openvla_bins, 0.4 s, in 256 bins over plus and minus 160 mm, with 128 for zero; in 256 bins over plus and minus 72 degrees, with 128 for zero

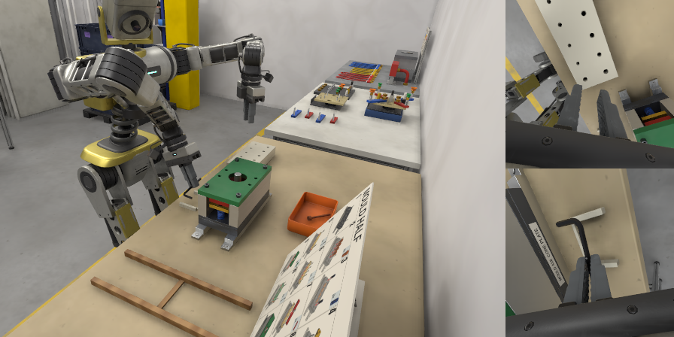R -184 47 1008, 34 92 22, -79 15 60, 5. L -14 -176 1135, -7 88 47, 49 44 -75, 22. Base. Camera 1436, 6 -88 -47

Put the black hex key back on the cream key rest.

127 133 132 128 122 121 0 128 128 128 128 128 128 50 128 128 128
